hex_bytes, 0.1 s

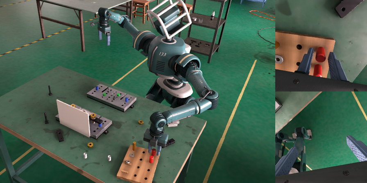R -205 737 1727, 0 100 0, -58 0 82, 110. L 135 956 876, 0 100 0, 93 0 -36, 33. Base. Camera 1003, 3 56 83, 100 -5 0

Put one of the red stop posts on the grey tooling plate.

800800800800800800000800800800800800800FFF800800800
